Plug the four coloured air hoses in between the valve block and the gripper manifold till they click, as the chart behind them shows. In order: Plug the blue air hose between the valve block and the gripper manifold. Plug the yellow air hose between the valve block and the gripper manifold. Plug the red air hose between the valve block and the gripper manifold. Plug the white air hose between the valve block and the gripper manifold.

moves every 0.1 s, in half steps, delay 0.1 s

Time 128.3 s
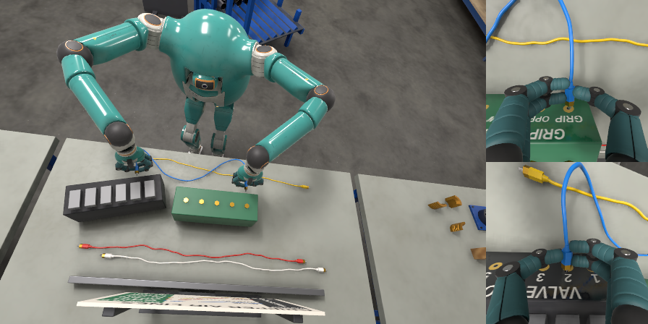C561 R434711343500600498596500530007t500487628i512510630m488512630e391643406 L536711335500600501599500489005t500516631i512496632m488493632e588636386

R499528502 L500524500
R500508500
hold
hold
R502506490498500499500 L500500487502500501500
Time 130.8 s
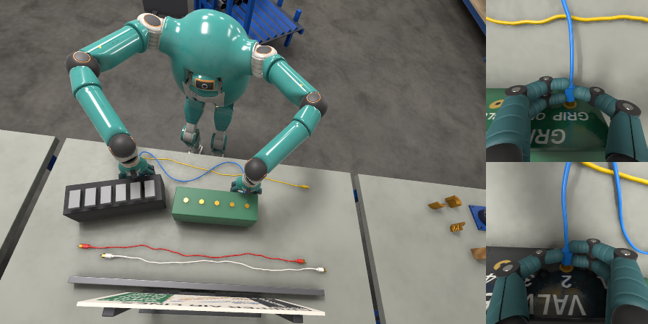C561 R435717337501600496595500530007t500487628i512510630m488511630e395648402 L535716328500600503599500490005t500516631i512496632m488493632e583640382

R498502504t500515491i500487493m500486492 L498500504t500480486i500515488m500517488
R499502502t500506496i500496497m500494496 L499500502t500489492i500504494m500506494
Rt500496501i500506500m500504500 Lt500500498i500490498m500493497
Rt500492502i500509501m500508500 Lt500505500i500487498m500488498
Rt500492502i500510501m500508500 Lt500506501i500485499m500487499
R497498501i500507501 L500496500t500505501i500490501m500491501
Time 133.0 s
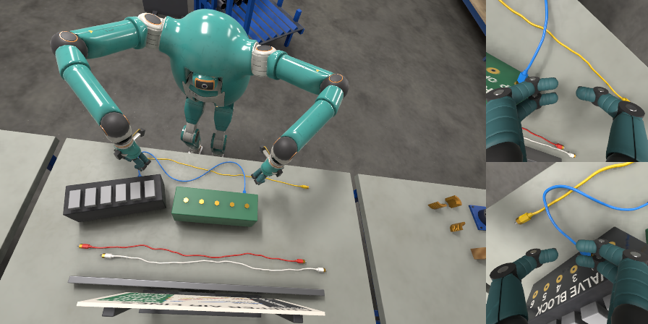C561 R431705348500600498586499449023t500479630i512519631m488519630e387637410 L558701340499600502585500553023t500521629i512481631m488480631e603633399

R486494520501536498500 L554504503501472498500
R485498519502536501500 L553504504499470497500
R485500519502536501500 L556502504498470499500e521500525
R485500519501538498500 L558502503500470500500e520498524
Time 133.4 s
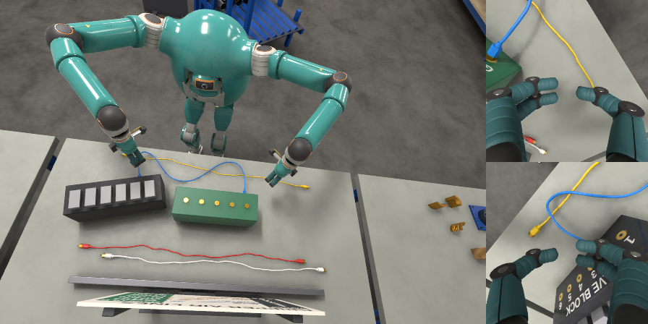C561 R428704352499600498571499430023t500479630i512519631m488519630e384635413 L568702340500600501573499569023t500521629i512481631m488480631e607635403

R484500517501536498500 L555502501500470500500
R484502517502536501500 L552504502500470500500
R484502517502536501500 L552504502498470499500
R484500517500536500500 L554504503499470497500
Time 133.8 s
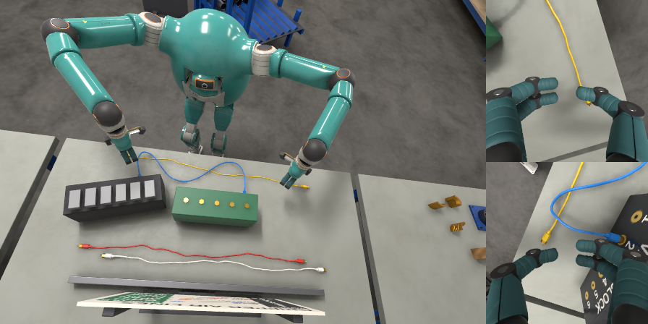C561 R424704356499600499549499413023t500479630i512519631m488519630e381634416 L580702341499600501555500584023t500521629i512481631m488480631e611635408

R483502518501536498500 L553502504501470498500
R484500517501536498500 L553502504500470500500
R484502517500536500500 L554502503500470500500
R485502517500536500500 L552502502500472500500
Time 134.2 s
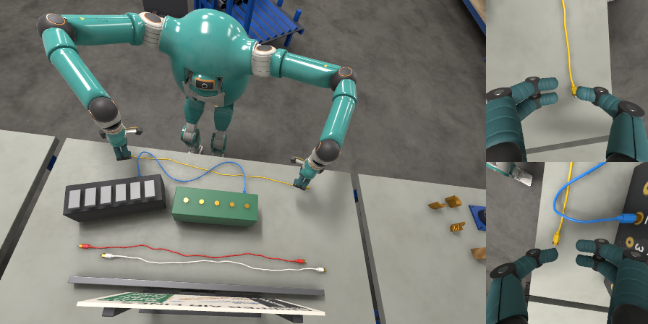C561 R420704360500600499519499402023t500479630i512519631m488519630e376633421 L594703342500600501531500595023t500521629i512481631m488480631e615637413

R485502517503536499500e491492516 L550508501498474499500
R484506515503532499500 L545516503498476499500
R489520510500520500500 L528524502
R493530506500508500500 L509526500500496500500
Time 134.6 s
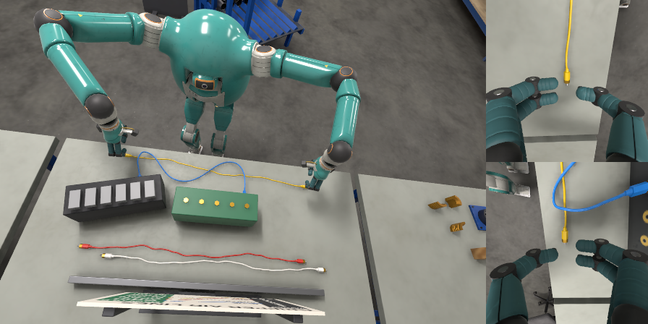C561 R417705364500600500496500400023t500479630i512519631m488519630e375632423 L603705342500600500514500599023t500521629i512481631m488480631e617638415

R497524503 L500520500
R500508500500500500500 Le497494497
R500500500
hold
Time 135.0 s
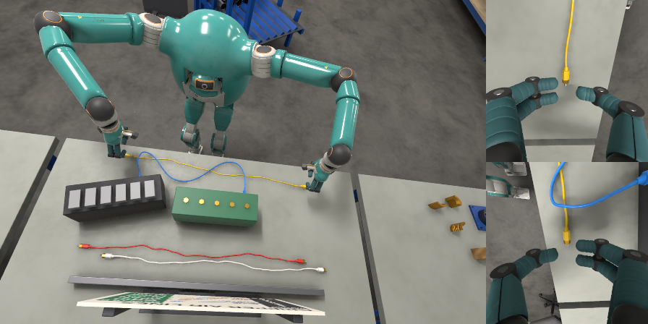C561 R416709364500600500492500400023t500479630i512519631m488519630e374634424 L604709342500600500512500599023t500521629i512481631m488480631e617639415

hold
hold
L501498498
L502498496
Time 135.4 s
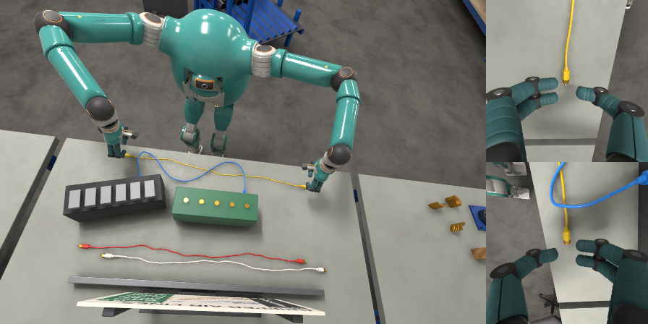C561 R416709364500600500492500400023t500479630i512519631m488519630e374634424 L604709342500600500512500599023t500521629i512481631m488480631e616638415

hold
hold
hold
R500520500 L500520500
R500540500 L501542498
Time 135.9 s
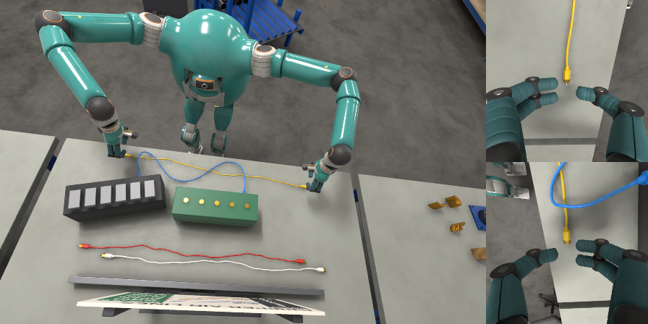C561 R416709364500600500492500400023t500479630i512519631m488519630e374634424 L605709342500600500512500599023t500521629i512481631m488480631e616638415

R502556501 L503556499501500498500
R503558499 L503558497
R500552500 L503552499
R500540500 L501540498
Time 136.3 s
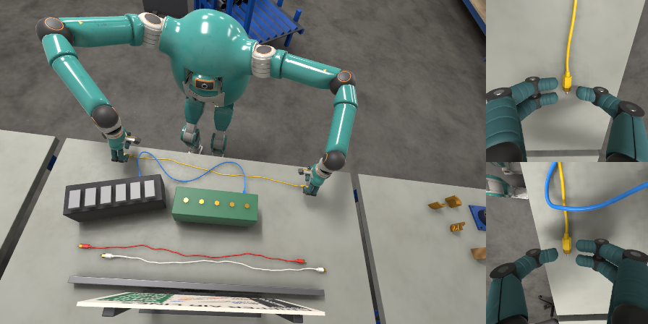C561 R417720364500600500492500400023t500479630i512519631m488519630e374639421 L605720342500600501512499599023t500521629i512481631m488480631e615640412

R500532500e503506495 L500530500
R499526502 L500526500
R502514501 L500516500
hold
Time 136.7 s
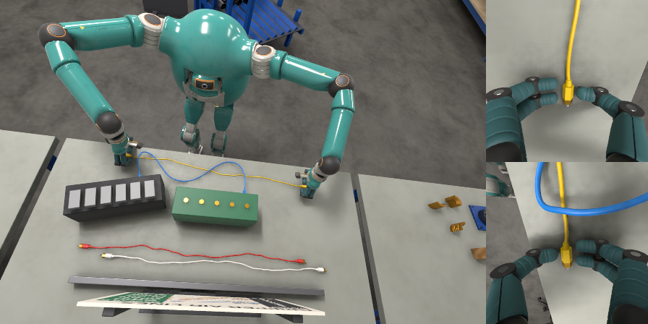C561 R416728365500600500492500400023t500480629i512519630m488519630e374641420 L605728341500600500512500599023t500521629i512481630m488481631e615642410

hold
Rt500504500i500495500m500495500 Lt500495500i500505500m500505500
hold
R500504500 Lm500505500
Rt500503500i500496500m500496500 Lt500497500i500505500m500505500
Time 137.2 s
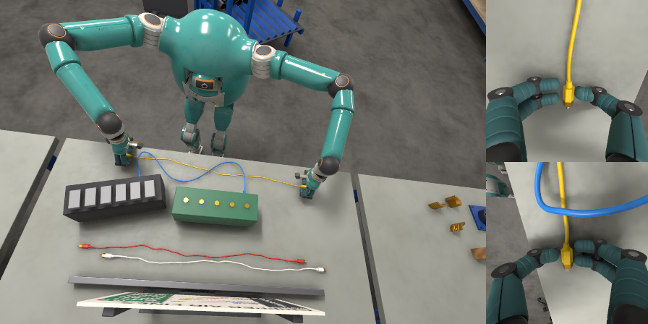C561 R417728365500600500492500400017t500482629i512517630m488516630e374641420 L605728341500600500512500599017t500518629i512484630m488484630e615642410

Ri500496501m500496501 Lt500497500i500505500m500505500
Rt500503501i500496501m500496501 Lt500500501m500502500
Rt500498500i500496500m500501500 Lt500499499i500502499m500502499
Rt500498500i500495500 Lt500491494i500507496m500507496
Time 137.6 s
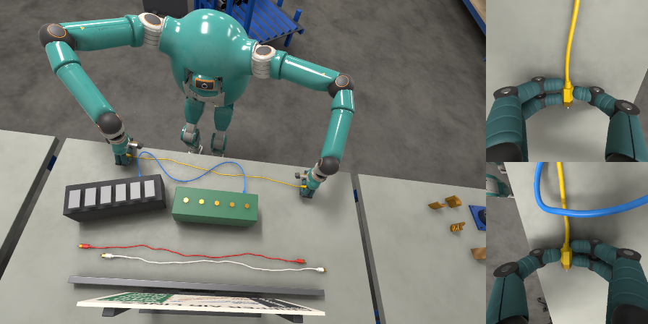C561 R417728364500600500492500400012t500484629i512513631m488513631e374641420 L605728341500600500512500599011t500516630i512488631m488487631e615642410

Rt500503498i500497498m500497498 Lt500484489i500512492m500513492
Rt500512494i500493496m500490496 Lt500483489i500513492m500514492
Rt500518489i500488492m500485492 Lt500487492i500512494m500512494
Rt500518489i500486492m500485492 Lt500490495i500510496m500509496
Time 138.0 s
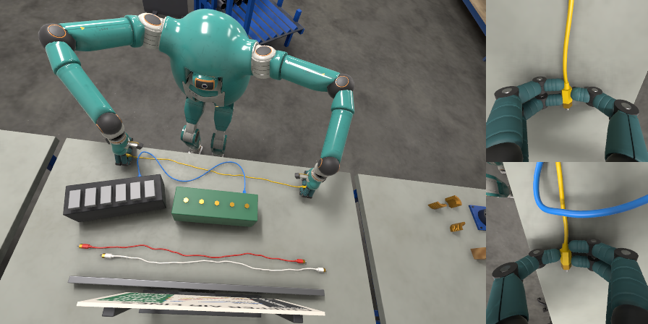C561 R417728364500600500492500400009t500485628i512510630m488512629e374641420 L605728341500600500512500599006t500512627i512489629m488490628e615642410

hold
Li500511495
Rt500517489m500485492
R498496504500498500500 L499494502
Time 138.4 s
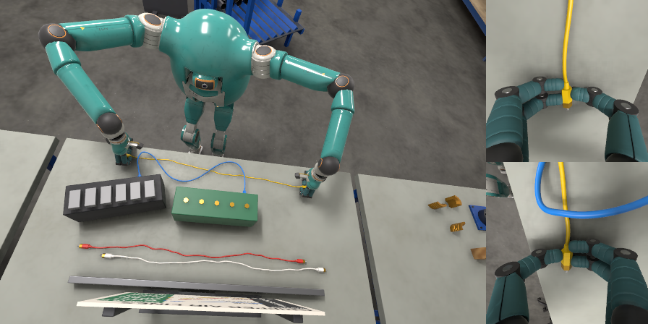C561 R417728365500600500492500400007t500487628i512510629m488511629e374641420 L605728341500600500512500599006t500513628i512489630m488490630e615642410

R498484508500496500500 L498482508
R497476530500490500500 L495476531500504500500t500488493m500511494
R492478565500480500500 L494480566500510500500
R488478589500470500500 L491482592500512500500
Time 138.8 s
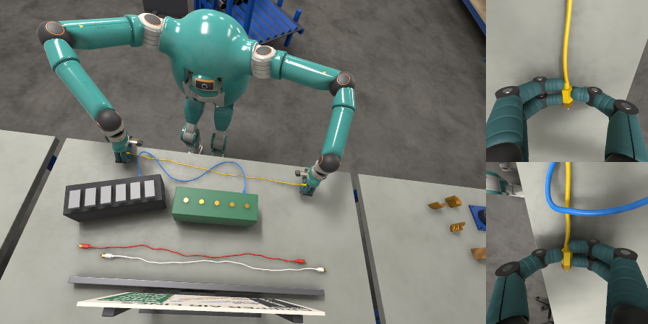C561 R416725367500600500496500400007t500487628i512510630m488512630e373640422 L604725344500600500514500599007t500513628i512489630m488489630e617641414

R486474597500466500500 L486480603500514500500
R485470581500466500500 L483480604502514501500t500486492i500513493m500513493
R483464552503464499500e478482554 L483482604502514501500t500485490i500514492m500515491e526516598
R478460523503464499500 L475476594502518501500t500483489i500516491m500516490e518520585
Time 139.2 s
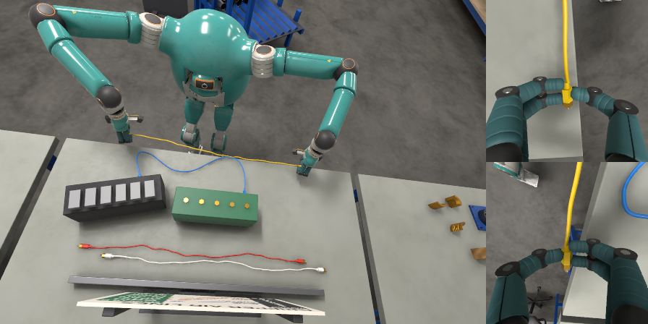C561 R413719387500600499520499402007t500487628i512510630m488512630e364637438 L601720366501600500524500597007t500513628i512489630m488488630e624641434

R476458509502464501500 L458464573502524501500e511516562
R476460500502464501500 L445454547504528502500
R476458491500464500500 L434446518504534502500
R476462485500464500500 L431446501504538502500
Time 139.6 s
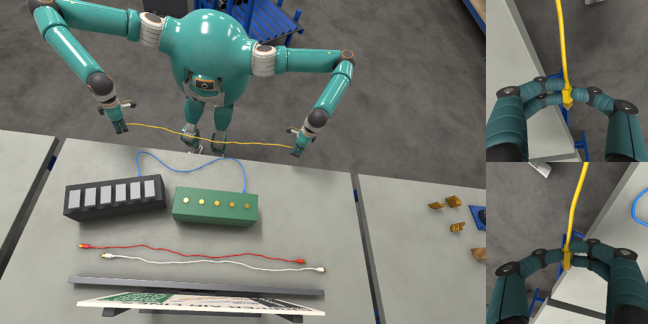C561 R408710390500600500547500412007t500487628i512510630m488512630e361634445 L593713382500600500540500592007t500513628i512490630m488488630e627645448

R477466478502462501500 L430446494502538501500
R477472469502464501500 L425454490502536501500
R475478458500464500500 L418462482502538501500
R477486450500464500500 L412472471502538501500
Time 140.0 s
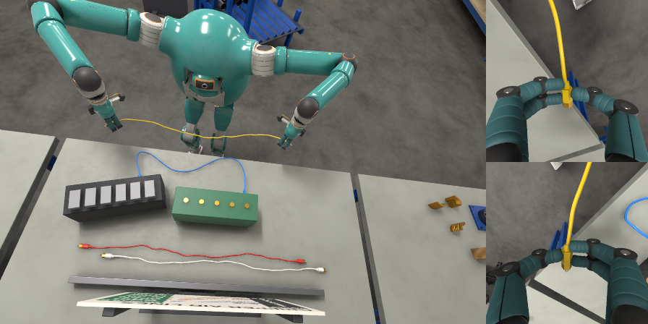C561 R403702385500600500569500428007t500487628i512510630m488512630e361633446 L577701382500600501564499577007t500513628i512490630m488488630e625641438

R480494447500464500500 L405480458502536501500
R482498448500462500500e515498467 L404488451501536503500
R479500449499462502500 L407496449501538503500
R481500450499464502500 L412502447501538503500e435472415
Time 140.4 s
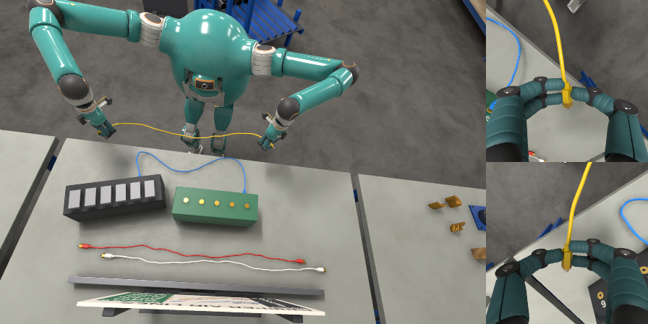C561 R398701374500600501587500450007t500487628i512510630m488512630e364634439 L557696373500600502583499555007t500513628i512490630m488488630e616635417

R482502448500464500500 L412504447502536501500
R482500448498464499500 L411500448499536502500
R483500446498464499500 L410500452499538502500
R484504449499464502500e523504464 L410500452499538502500
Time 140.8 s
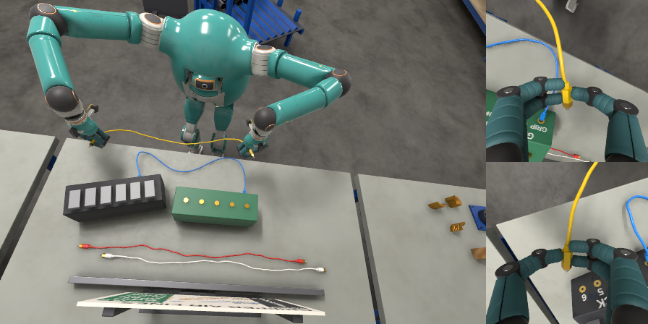C561 R394701362500600500597500476007t500487628i512510630m488512630e367636432 L537697362500600503596499529007t500513628i512490630m488488630e600630398

R485506447499462502500 L410500446499536502500
R486510439500462500500 L421512437499534502500
R489522429500464500500 L436532429499530502500e422518453
R493538424499466502500 L453552430500526500500
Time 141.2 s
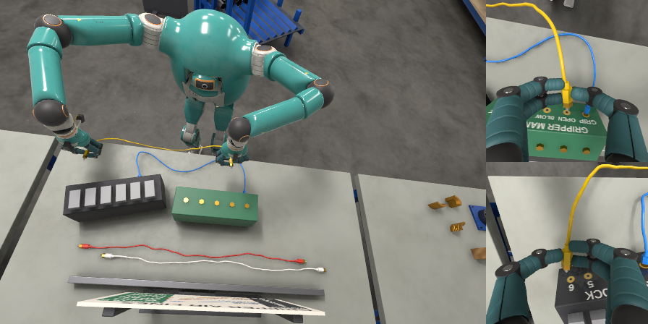C561 R391702350500600501600500504007t500487628i512510630m488512630e373638422 L518697349500600503600500502007t500513628i512490630m488488630e582631385

R500550428497468501500 L471564438500520500500
R504554447497478501500 L485568456497512501500
R503550475499490502500 L496560480
R500534496e507510494 L502540496
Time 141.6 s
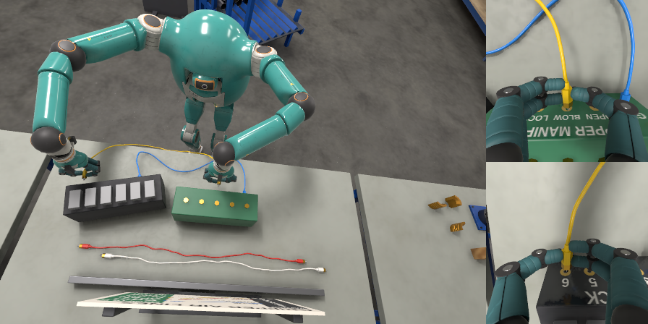C561 R391712335500600501596500526007t500487628i512510630m488512630e384647409 L510711336501600504599500486007t500513628i512490630m488488630e570639377

R499514502 L502518501500500500500
hold
hold
hold
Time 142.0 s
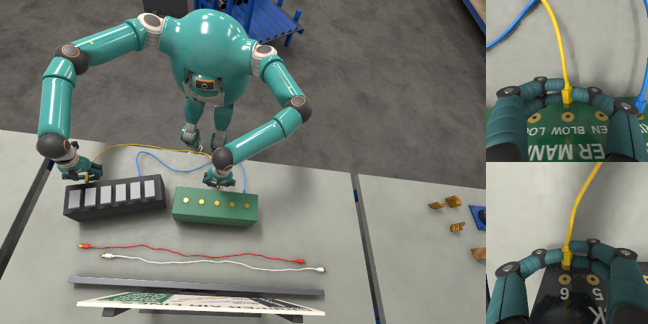C561 R391717335500600501596500528007t500487628i512510630m488512630e385649408 L510716336501600503599500486007t500513628i512490630m488488630e569642376

R500500500498500499500
R499500493500498500500 L498500495
R498502479502496501500 L497504483
R502502472503496499500 L496506476
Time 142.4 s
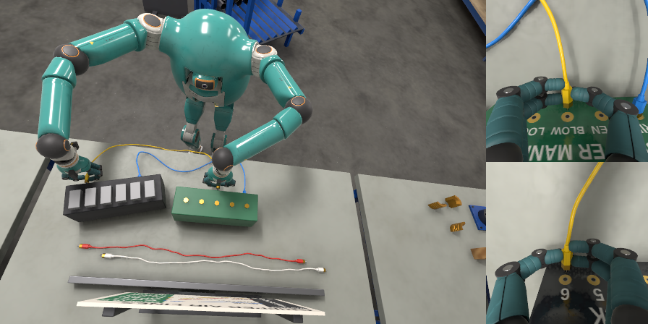C561 R390717333500600500596500528007t500487628i512510630m488512630e387650406 L510716335501600503599500486007t500513628i512490630m488488630e568642376

R505502476 L497504477
R505500480 L500500480
R501498483499500502500 L500500485
R503498479 L498500481
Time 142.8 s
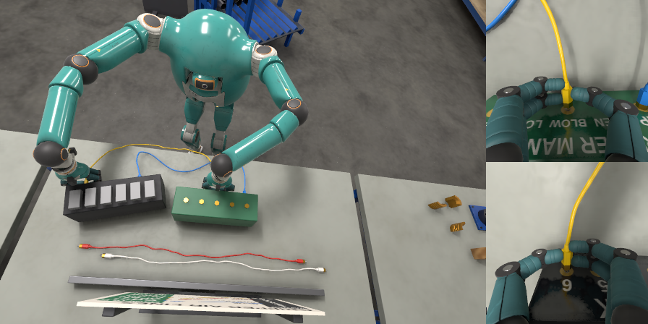C561 R391717329500600502595499530007t500487628i512510630m488512630e392653403 L510717331501600504599500486007t500513628i512490630m488488630e566644375

R505500476 L497500479
R506500478t500517489i500485492m500483491 L497500479
hold
R502500490 L498500490
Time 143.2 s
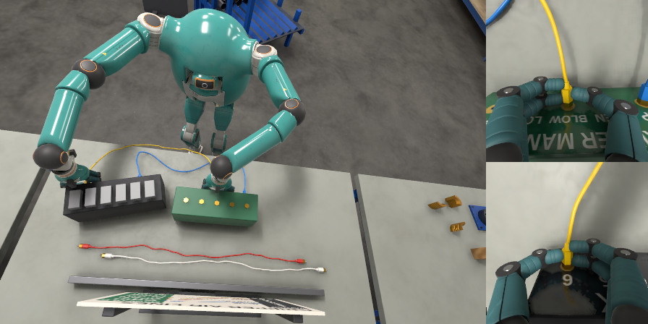C561 R391717327499600502595500530006t500488628i512510630m488512630e397655400 L509717329501600504599500486007t500513628i512490630m488489630e564645374

R501498498 L498500499
R501498503500500500500 L498500504e505488504
R501500503 L500500504500502500500
R499500502 L500498504
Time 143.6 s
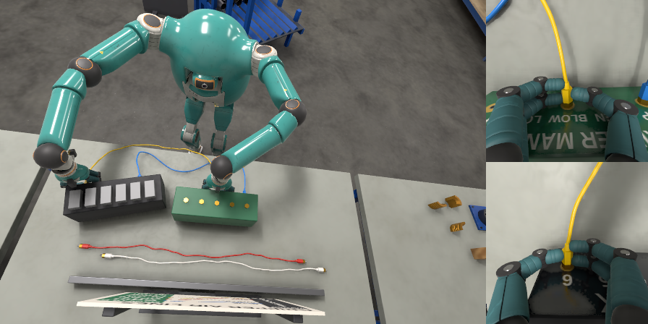C561 R391717328499600502595500530006t500488628i512510630m488512631e394653401 L509717329501600503599500486007t500513628i512490630m488489630e565643374

hold
hold
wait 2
R498500504
R497500505
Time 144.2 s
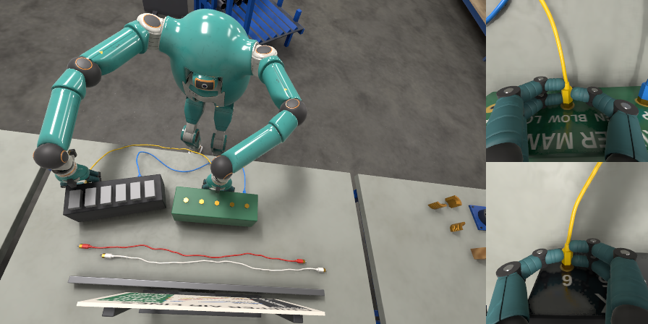C561 R391717328499600502595500530006t500488628i512510630m488512631e394653401 L510717329501600503599500485007t500513628i512490630m488488630e565643375

hold
hold
R499500502m500483490 L498500504i500515491m500516491
Rt500512492i500490493m500488493 L499500502t500488493i500510494m500511494
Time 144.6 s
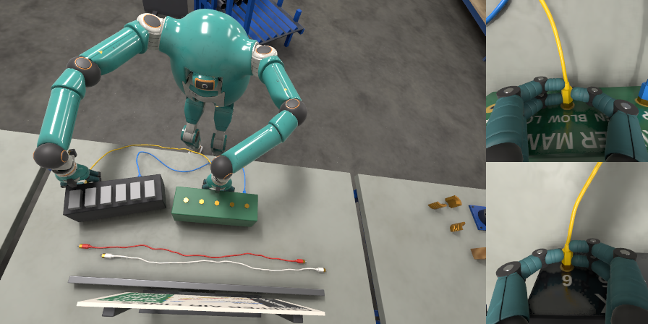C561 R391717328499600502595500530006t500488628i512510630m488512631e394653402 L510717329501600503599500485007t500513628i512490630m488488630e565643375

R497500501t500501499i500501498m500499498 Lt500499498i500499498m500500498
Rt500493502i500508500m500506500 Lt500507502i500492500m500493500
Rt500491502i500509500m500507500 Lt500508502i500491500m500492500
R499498502t500491502i500509501m500507500 L499496502t500508502i500491501m500492500
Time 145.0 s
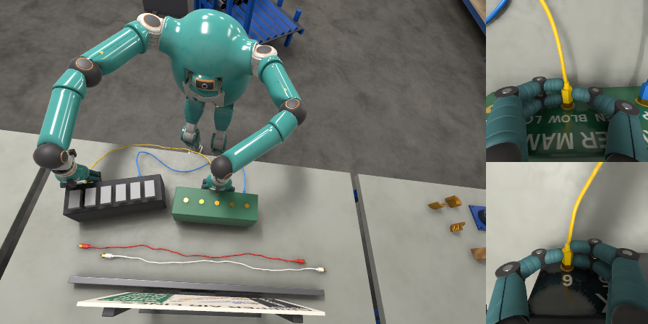C561 R391717328499600502595500530010t500486629i512513630m488514631e395653401 L509717329501600503599500485011t500515628i512487630m488487630e565643375

R500486500500502500500t500496500i500504501m500504500 L501486498t500504501i500496501m500496501
R502476501500504500500i500501500m500501500 L501478498500498500500t500501500m500499500
R499476506500514500500t500501499 L502478505500492500500
R497480512500526500500 L500480513500484500500
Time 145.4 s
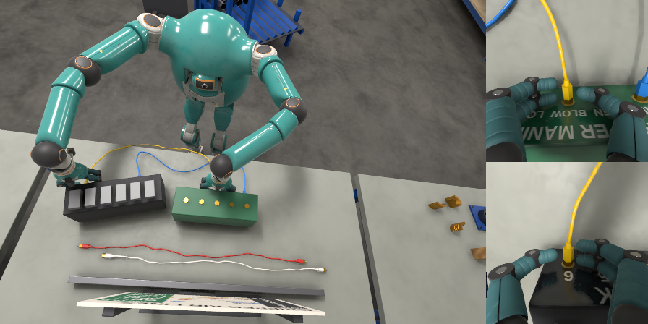C561 R391714328499600502596500528024t500479630i512520631m488520631e394652402 L509714329501600503599500486025t500522630i512480631m488480631e565642375

R494480517500534500500 L502476521500478500500t500499500
R493478519500536500500 L504470524500474500500
R493476519500536500500e477476520 L506468525500472500500
R493476519500538500500e479474521 L506470525500470500500
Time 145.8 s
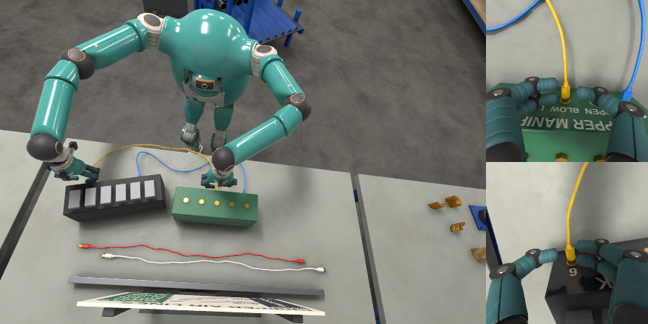C561 R390710331500600502600500505023t500479629i512520631m488520631e389648405 L510709333500600503600500501024t500521630i512480631m488480631e568639377

R493478521500538500500e479476521 L511470520501470498500
R489476519500536500500 L517468512501472498500
R487478518500538500500 L523470502500472500500
R486482516500538500500 L529474494500470500500
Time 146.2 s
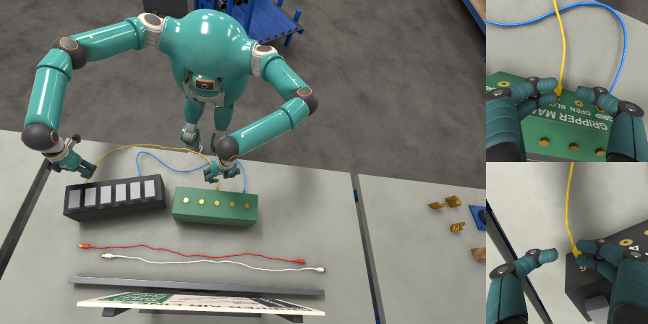C561 R388704336500600501597501477023t500479629i512520631m488520631e385643410 L512702337500600503597499524023t500521630i512480631m488480631e572634379

R483480514500536500500 L531478486498470499500e511484509
R481480513500536500500 L529482480498472499500
R478482514500538500500 L527482479500472500500
R477486512500536500500 L529486480500470500500
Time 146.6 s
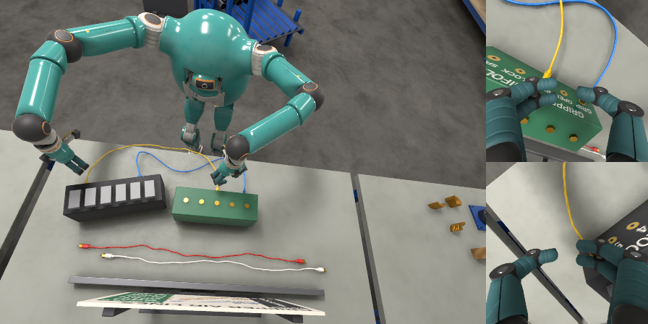C561 R384699339500600501585501447023t500479629i512520631m488520631e381640414 L519696334500600502588499547023t500521630i512480631m488480631e576631382

R475484511500536500500 L531486481500470500500
R475484511500538500500 L532486479501472498500
R476484509500538500500 L532486479499472497500
R476486509500536500500e495488511 L532488479498472499500
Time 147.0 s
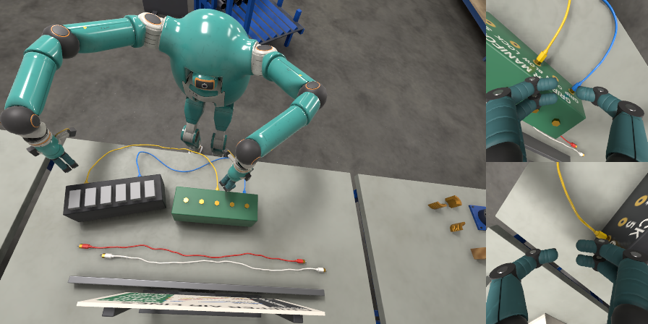C561 R379696341500600501569501427023t500479629i512520631m488520631e379639416 L525694330500600502577499564023t500521630i512480631m488480631e577631382

R475486511500536500500e493486510 L533488480498472499500
R475484511499538502500 L533490482498470499500
R474486508500538500500 L531490481500470500500e505496504
R474486508500536500500 L532488479500472500500e502492505
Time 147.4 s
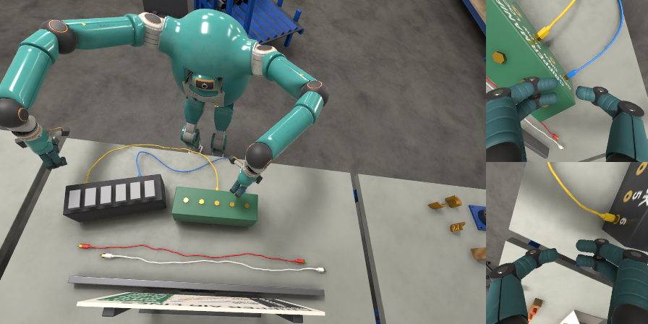C561 R374693344500600500545500411023t500479629i512520631m488520631e378636418 L533691326500600501561499579023t500521630i512480631m488480631e579631383

R476486509500536500500 L532490479498472499500
R477486512500538500500 L532490479498470499500
R477484512499538502500 L532488479500470500500
R475486511499536502500 L532490479501472498500
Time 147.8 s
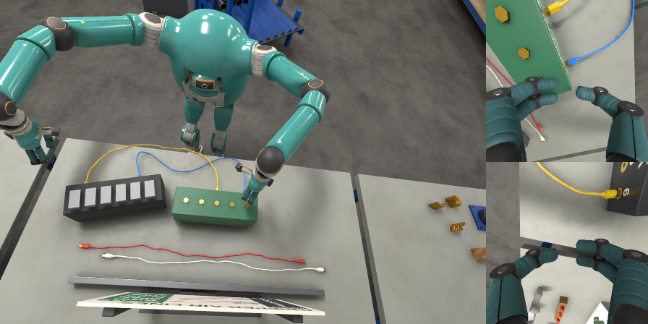C561 R368690346501600500518500402023t500479629i512520631m488520631e377635420 L540689321500600500542500591023t500521630i512480631m488480631e580630384

R475486511500536500500 L531490481499474497500
R476488509500534500500 L528490482498474499500
R481490507500528500500 L522492486500480500500
R487492505500520500500 L513496491500488500500
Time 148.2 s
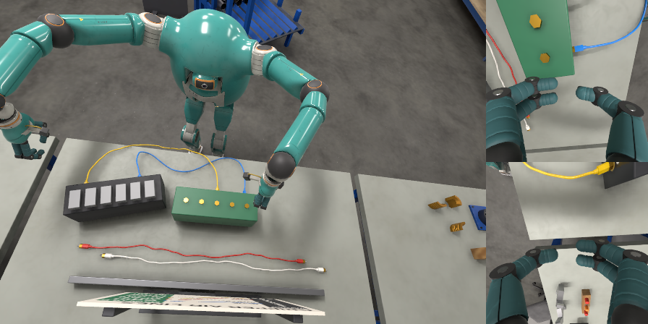C561 R363687348500600500491500400023t500479629i512520631m488520631e375635421 L546686317500600500522500598023t500521630i512480631m488480631e579630384

R492496503
hold
hold
hold
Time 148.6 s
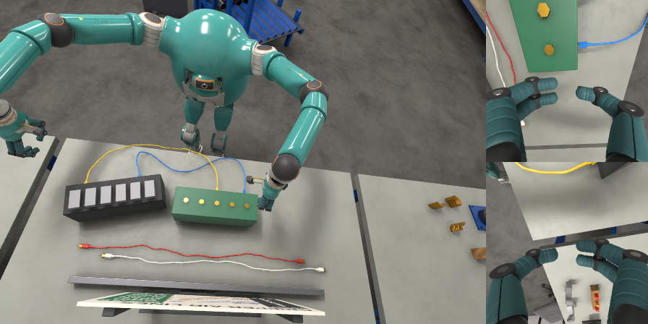C561 R361686349500600500482500402023t500479629i512520631m488520631e375634422 L548686316500600500516500599023t500521630i512480631m488480631e579630383

hold
hold
R502500496
hold
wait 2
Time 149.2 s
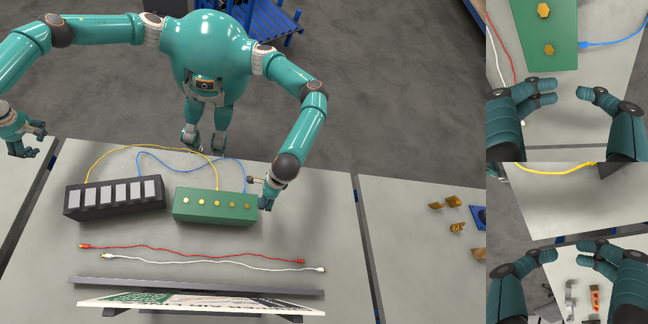C561 R361686348500600500482500402023t500479629i512520631m488520631e376635421 L548686316500600500517500599023t500521630i512480631m488480631e579630383

B503501501
B511506503
L502502496 B521512507
B532519510
B542524513
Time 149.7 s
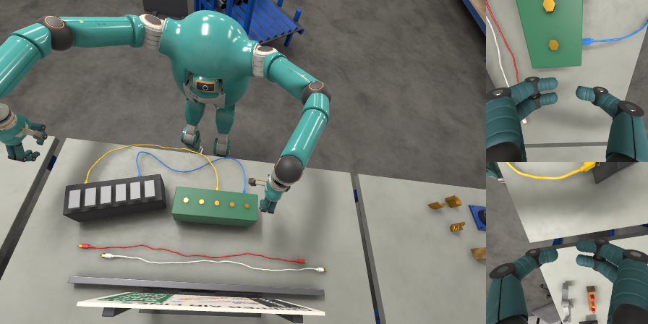C561 R363686343500600499483499401023t500479629i512520631m488520631e378634415 L551685312500600500516500599023t500521630i512480631m488480631e582630379

B548528515
B552530517
B553531517
B552530517
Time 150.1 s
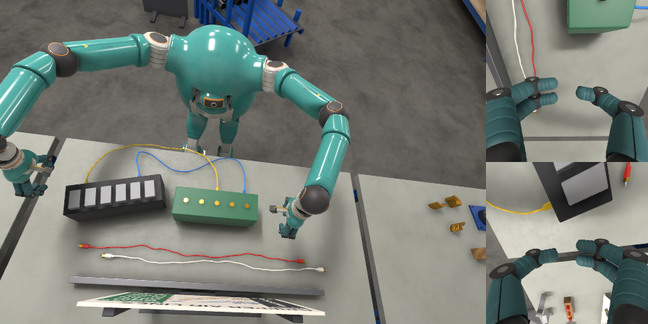C561 R379686314500600500488500401023t500479629i512520631m488520631e389635388 L567686292500600500511500599023t500521630i512480631m488480631e594630361

B548528516
B542524514
B535519511
B525514508
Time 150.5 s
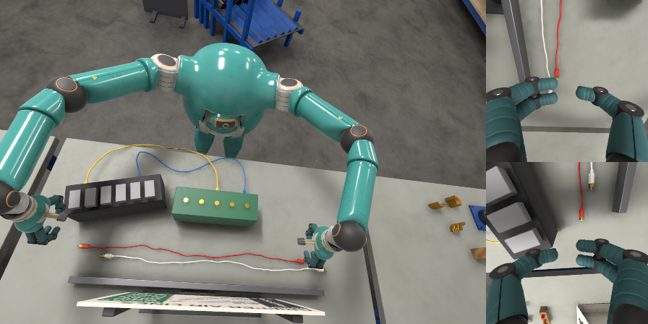C561 R396686285500600500492500400023t500479629i512520631m488520631e403635359 L585686272500600500506500600023t500521630i512480631m488480631e609630343

B513508504
hold
hold
hold
